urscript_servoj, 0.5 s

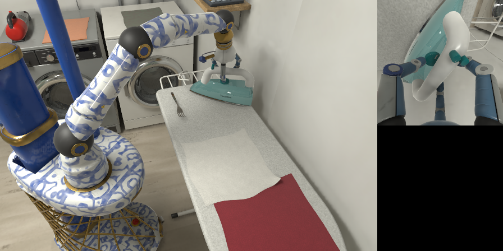R joints -63 40 2 58 7 65 -43, 308 590 997, 0 31 -95, -27 91 30, 65, tips 0 -41 147, 35 20 147, -35 20 147. Torso joints 449. Camera 620 -313 1578, -34 64 -69, 88 48 0
servoj([-1.1018, 0.6914, 0.0333, 1.0193, 0.1253, 1.1428, -0.7584])
rq_move(138)
set_thumb([0.000, -0.041, 0.147])
set_index([0.035, 0.020, 0.147])
set_middle([-0.035, 0.020, 0.147])
set_torso([0.449])

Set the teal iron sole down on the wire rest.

rq_move(174)
set_thumb([0.000, -0.031, 0.147])
set_index([0.026, 0.015, 0.147])
set_middle([-0.026, 0.015, 0.147])
